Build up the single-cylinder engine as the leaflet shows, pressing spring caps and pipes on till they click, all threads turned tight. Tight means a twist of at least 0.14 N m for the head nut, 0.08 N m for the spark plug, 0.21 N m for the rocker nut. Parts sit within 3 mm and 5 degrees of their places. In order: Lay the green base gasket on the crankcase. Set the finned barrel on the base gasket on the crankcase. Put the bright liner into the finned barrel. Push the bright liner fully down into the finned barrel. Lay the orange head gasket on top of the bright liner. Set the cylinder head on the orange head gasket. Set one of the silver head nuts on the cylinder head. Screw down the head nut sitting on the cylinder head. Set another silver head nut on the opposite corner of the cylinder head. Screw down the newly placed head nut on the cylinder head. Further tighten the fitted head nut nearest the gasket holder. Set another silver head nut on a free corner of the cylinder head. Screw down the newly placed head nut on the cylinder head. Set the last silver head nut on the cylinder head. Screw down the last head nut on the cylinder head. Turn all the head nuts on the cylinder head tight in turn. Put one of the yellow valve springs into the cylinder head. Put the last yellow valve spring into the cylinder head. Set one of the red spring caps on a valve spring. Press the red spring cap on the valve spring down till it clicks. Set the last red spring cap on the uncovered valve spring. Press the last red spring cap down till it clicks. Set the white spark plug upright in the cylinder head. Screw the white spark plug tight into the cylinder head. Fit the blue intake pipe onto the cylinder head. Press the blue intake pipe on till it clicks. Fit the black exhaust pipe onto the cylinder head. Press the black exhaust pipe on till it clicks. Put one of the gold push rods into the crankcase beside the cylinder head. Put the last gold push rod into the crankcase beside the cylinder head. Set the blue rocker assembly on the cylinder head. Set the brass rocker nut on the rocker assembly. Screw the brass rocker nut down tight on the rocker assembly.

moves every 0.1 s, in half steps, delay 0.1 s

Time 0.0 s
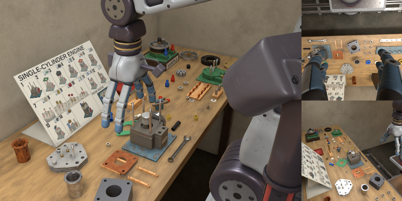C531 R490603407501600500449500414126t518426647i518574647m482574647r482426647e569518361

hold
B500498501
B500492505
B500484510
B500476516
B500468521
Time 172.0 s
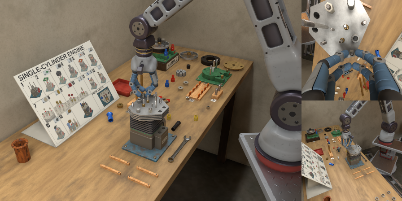C531 R496645503500600499400500493014t518486646i518515646m482508644r482492644e564528467

R482500495500376500500i500501500
R485500490499376502500i500501500m500504501r500496501
R486500488498376503500m500506502r500494502
R491500484498376503500t500499500m500506502r500494502
R494500484499384502500m500505502r500495502
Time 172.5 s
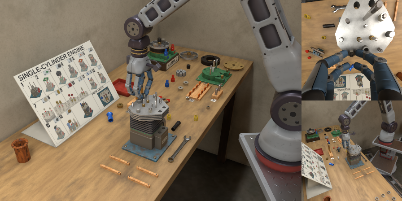C531 R492645500500600498462498408017t518484646i518516646m482514645r482486645e562529467

R498500489499426502500
R498500496500470500500
hold
Rr500499500
R500500500500502500500t500501500i500499500m500499500r500501500
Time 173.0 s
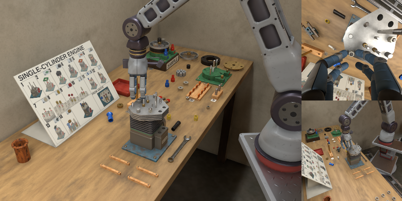C531 R491645499501600497495497400018t518483646i518517646m482517646r482483646e561529466

R502500501500508500500t500504500i500496500m500495500r500504500
R501500503500520500500
R502500508500550500500t500502500i500499500m500499500r500501500
R504500512500582500500t500510495i500484493m500484493r500516493
R508500513501606498500t500522489i500469482m500469482r500531482
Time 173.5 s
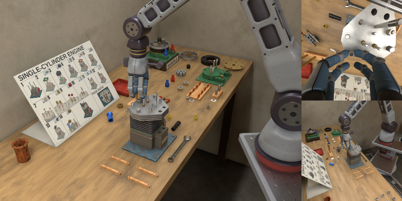C531 R492645500500600498453498412009t518487645i518512646m482507644r482492644e562529467

R511500512502618497500t500530482i500458471m500460471r500540471
R514498512502622497500m500466475r500534475
R518498510501624498500i500461473m500468477r500533477
R518498505501624498500t500527484i500462475m500469479r500531479
R519498501500624500500t500525485i500463476m500471480r500530480
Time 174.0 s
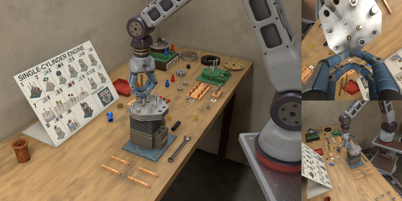C531 R495645503501600500400501491006t518489645i518511645m482505642r482495642e564528467

R519498496500624500500t500524486i500464477m500471481r500529481
R516498494500616500500t501524487i500465478m500472482r500528482
R511498495498574499500t501523487m500473482
Ri500466479m500473483r500527483
R503498499500506500500
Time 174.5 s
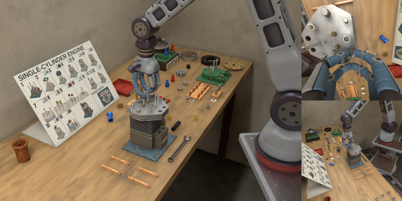C531 R498645502501600499423501563006t519489645i518511645m482505643r482495643e566527466

Rt499522488i500467480m500474484r500526484
hold
R500498500500498500500t499517492i500474487m500480489r500520489
R500498500500492500500t500506498i500491497m500493497r500507497
R499498502500480500500t501500500i500500501m500499500r500501500
R494500505498448499500t501499500i500501500m500501500r500499500
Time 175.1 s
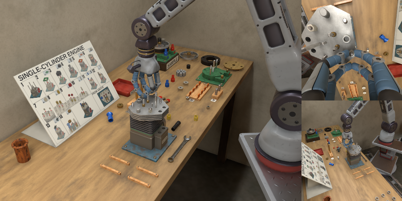C531 R498645502500600500421500561008t519488646i518512646m482505643r482494643e566527466

R488500506498418499500
R483502503500394500500t500499499i500500499m500500499r500500499
R481500499501382503500t500499499i500501499m500501499r500499499
R482500497500376500500t500499499
R483500496500376500500i500500499
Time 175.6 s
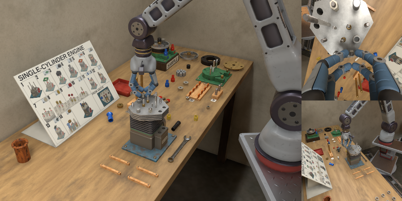C531 R495645502500600500402500482013t520486645i518515646m482507643r482492643e563529467

R484502491498378503500
R486500488494382505500t500501500
R490500486495380504500
R494500484498384503500
R496500488499420502500
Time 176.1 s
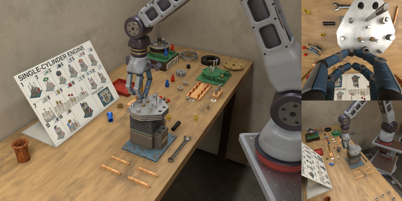C531 R491645499500600496479496402013t520486645i518515645m482508643r482492643e561529467

R499500494500466500500t500501500
Rt499502500
hold
R500500500500502500500t499497502i500502502m500506504r500494504
R500500500500508500500i500498502m500504504r500496504
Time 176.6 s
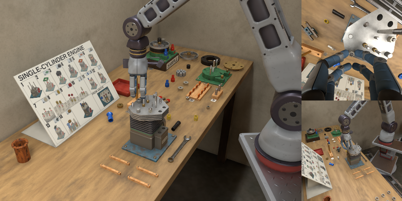C531 R491645499500600496494496400015t519485646i518516646m482510645r482490645e561530467

R501500503500518500500t500496501i500498501
R502500508500546500500t500504499i500495498m500497499r500503499
R504500512500578500500t500517493i500479490m500479490r500521490
R508500513502602497500t500503500i500499500m500501500r500499500
R511498512506612495500t500503499i500493498m500496499r500504499
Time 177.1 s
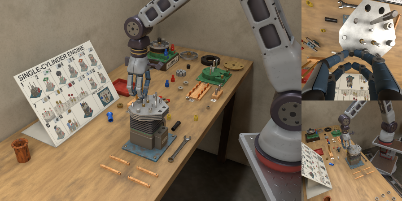C531 R492645501500600497438498422010t518487646i518513646m482507645r482493645e562529467

R512498511506618495500t500513494i500479490m500484492r500516492
R516500509502622497500t500522488i500466480m500471482r500529482
R517500507500624500500t500520489i500471483m500476485r500524485
R519498504500624500500t500517492i500474486m500479488r500521488
R518498498500624500500t500516493i500475488m500480490r500519490
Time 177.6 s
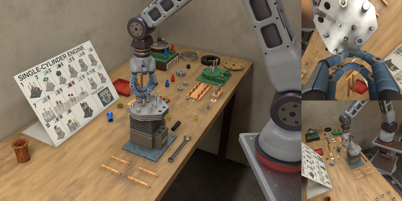C531 R496645502501600500402501520007t519488645i518512646m482505644r482495644e564528467

R518498495500622500500
R512498496500584500500t500515493i500476488m500481490
R506500499500536500500t500513494i500479489m500484491r500516492
R503500499t500510496i500482492m500488494r500513494
Rt500509497i500485494m500490496r500510496
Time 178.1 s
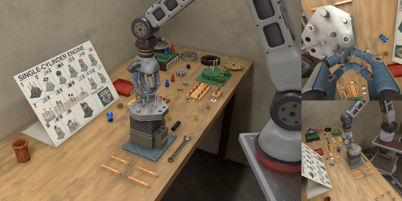C531 R498645502500600500423500564008t519488646i518512646m482505645r482494645e566527466

Rt500507497i500488495m500492496r500508496
R500500500498494499500t500503499i500495498m500497499r500504499
R499500502500486500500t500500499i500499500m500500499r500500499
R495500504500456500500t500499500i500500499
R489500505500422500500m500500499r500499499
R485502504500398500500t500499500i500500499m500501500
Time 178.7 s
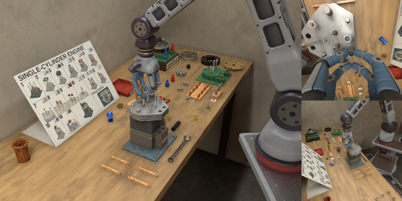C531 R498645502501600500411501545011t519486646i518514647m482507645r482493644e565528467

R482500502500384500500t500498500i500502500m500502500r500498500
R482500497500378500500t500496500i500502500m500502500r500498500
R482502495500376500500m500502500
R484500491497380505500m500504501r500496501
R487500491493384507500t499500500i500501500m500507501r500494501
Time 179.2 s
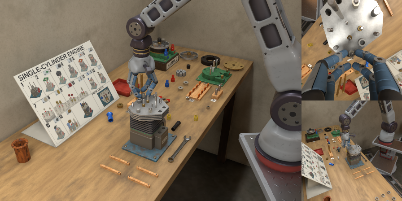C531 R493646502501600499416500445017t519482646i518516646m482509645r482490644e562529467

R491498489493384507500i500501500m500507501r500494501
R493500485496382502500m500506501r500495501
R496500485499408502500r500497501
R497502493500454500500r500498501
hold
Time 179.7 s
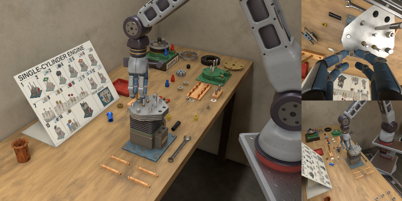C531 R491645499500600494494494400018t518483646i518517646m482517646r482484646e561530467

R500500500
hold
hold
R499500502500508500500t500501500i500498500m500499500r500501500
R501500503500520500500t500504500i500495500m500496500r500504500
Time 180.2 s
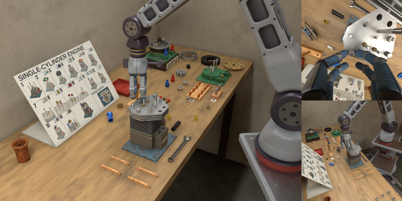C531 R491645499501600494494494400018t518483646i518517646m482517646r482483646e561530467

R503500507500550500500
R505500511500580500500t500504500r500504500
R507500515504600498500t500510496i500485494m500486494r500515494
R510500514509608494500t500524487i500467480m500468481r500532481
R512500511507616493500t501532480i500455466m500459470r500541469
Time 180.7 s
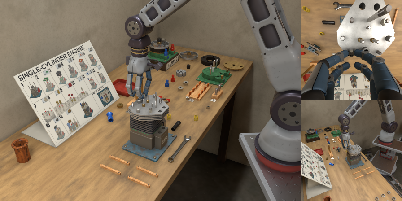C531 R493646501499600498430498429009t518488646i518513646m482506643r482495643e562529467

R513498509502620497500t500527483i500459471m500469478r500531477
R517498507500624500500t500527485i500461474m500470480r500531479
R519498501500624500500t500526485r500530480
R518498498500624500500
R518498495498620499500t501525486i500462475m500471481r500529480
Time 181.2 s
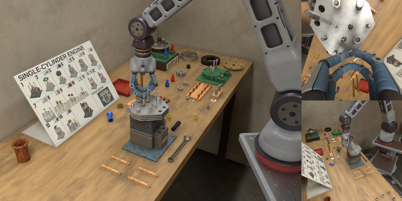C531 R496646503500600500402500520006t518489645i518511645m482505642r482495643e565528467

R513498495498584499500i500463476m500472482r500529481
R507498497500538500500r500528481
Rt500524487i500464477m500473482r500528482
Rm500473483
Rt500520490i500469482m500477486r500524486
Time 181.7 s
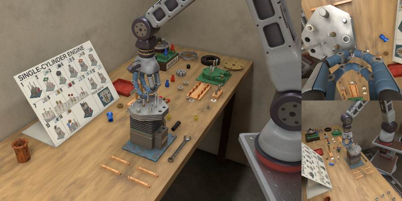C531 R498646502500600500423500564006t519489645i518511645m482505642r482495643e566527466

R500498500498492499500t500509496i500486494m500490495r500511495
R497500501498484499500t501500500i500500501m500499500r500501500
R493500503500456500500t500499500i500501500m500501500r500500499
R489500505500422500500r500499500
R485500504500396500500t500500499i500500499m500500499r500500499
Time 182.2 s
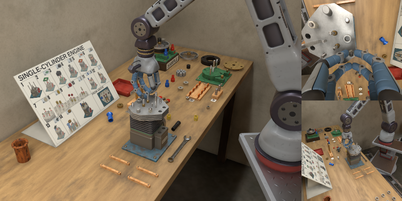C531 R497645502501600500407501538012t519486646i518514646m482507643r482493643e565528467

R482500502500382500500t500499499i500500499m500501499r500499499
R482500497500378500500
R482502495500376500500
R486500493497382505500
R488500492490388510500t500501500
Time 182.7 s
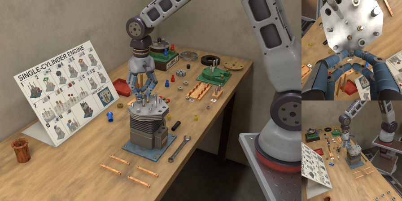C531 R493646502500600498422499437013t519485645i518514646m482508642r482492643e562529467

R491498489490390510500
R493500485494384505500
R496500485499404502500
R497502493500450500500
R498500499500486500500t500501500
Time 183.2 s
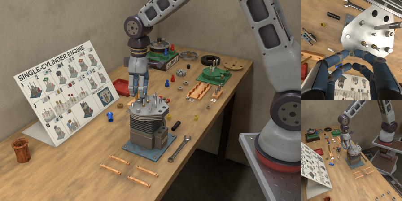C531 R491646499500600492492492401013t519485645i518514646m482508642r482492642e561530468

hold
hold
R500500500500508500500t499500501i500499501m500505504r500495504
R501500503500520500500t499498501i500501501m500507504r500493504
R503500507500550500500t500515494i500477489m500483493r500517492
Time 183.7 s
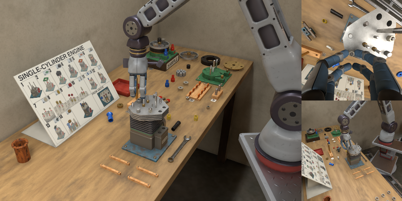C531 R491646499500600492490492401012t519486646i518514646m482510644r482490644e561530468

R505500511501582498500t500533480i500455467m500458469r500542469
R508500513506600495500t500541469i500448451m500450452r500550452
R509498511511604491500t500537473i500452458m500458462r500542462
R512498508508610491500t500534477i500454463m500461468r500539468
R514498507503618495500t501531480i500456467m500463472r500536472
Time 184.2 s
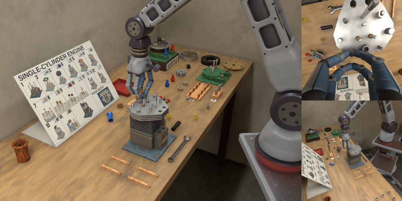C531 R493646502500600499417500444006t518489645i518510645m482505642r482496642e562529467

R518498505501622498500t501530481i500458469m500464473r500535473
R519498501500624500500t500530482i500459471m500465475r500534475
R519498496500624500500t500529483i500460472m500466476r500533476
R517498493500624500500t500528483m500467476r500532477
R512498494500590500500t500527484i500462474m500468477r500531478
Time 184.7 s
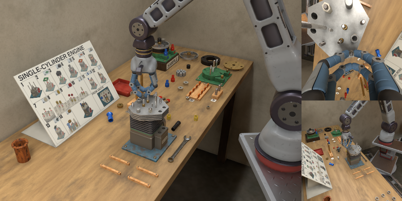C531 R497646503500600500408500539006t518489645i518511645m482505643r482496642e565528466

Ri500463476m500469479r500530480
R501498498498510499500t500526485i500464476m500470479
Ri500464477m500470480r500529480
Rm500471480
Rt500525486i500465478m500471481r500529481
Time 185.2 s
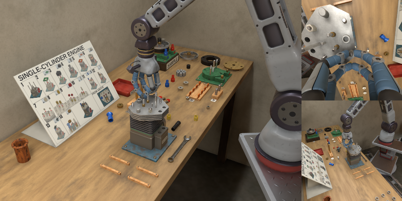C531 R498646502501600500423501564006t518488645i518511645m482505643r482496643e565527466

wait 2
R501496498
Ri500466479m500472482r500528482
Rt501524487
Ri500466479m500473482r500527482
Ri500467480m500473483r500527483
R501498498499496502500t500516492i500477488m500482490r500518490
R498498499499490502500t500504498i500494498m500495498r500505498
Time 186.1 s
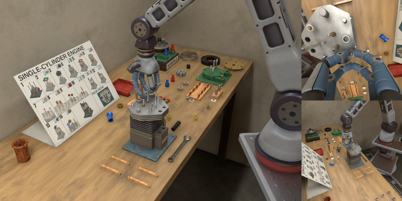C531 R498646502500600500422500563007t519488645i518511645m482505643r482495643e566527466

R497498501500476500500t499500500i500500501m500500501r500500501
R492498502500442500500t500499500i500500499m500501500r500499500
R488498504500410500500i500500499
R483500503500390500500t500499500i500500499m500500499r500500499
R482500502500382500500t500498499m500501499r500499499
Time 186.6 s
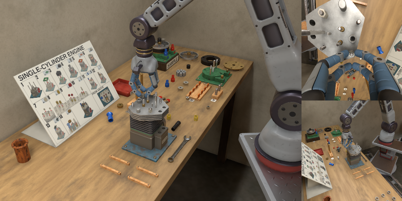C531 R496645502501600500400501499012t518486646i518514646m482508644r482493643e564528467

R482500497500376500500
R483502493499378502500
R487500491494384508500
R488500492488390511500t500501501i500501500m500503501r500497501
R491498489489388509500r500496501
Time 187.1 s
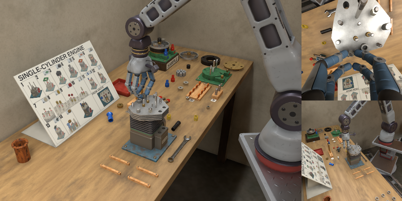C531 R492645501497600493451493413014t518485645i518514646m482509643r482491643e562529468

R493502485495386504500i500501500m500503501
R496500488499422502500
R498502496500468500500
R500500500
hold
